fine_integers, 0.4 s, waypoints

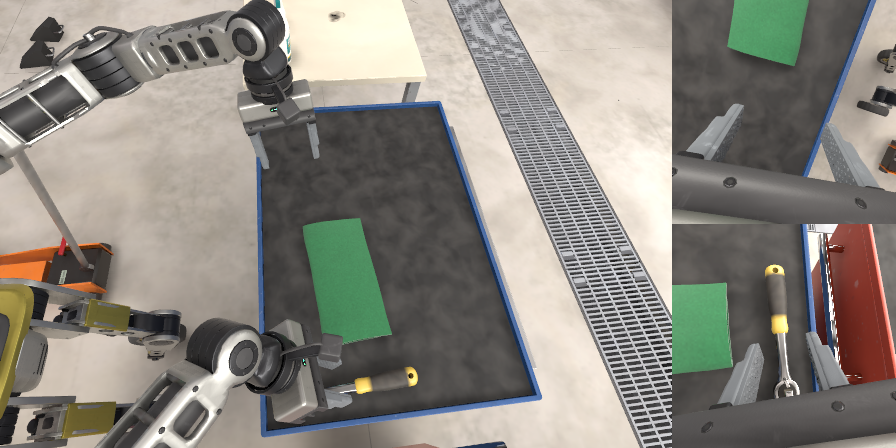R 621 -128 82, 59 -15 -79, 14 -95 29, 45. L 578 241 144, 13 -23 -96, -99 -9 -11, 80. Camera 592 -163 648, 9 46 -89, 99 -11 4
62118,-12777,8180,27540,3242,8744,4486,57798,24106,14360,22234,-20609,3905,7973

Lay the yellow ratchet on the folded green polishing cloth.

61584,-13420,8172,27689,1868,8527,4486,57003,24735,14717,22189,-20524,3668,7973
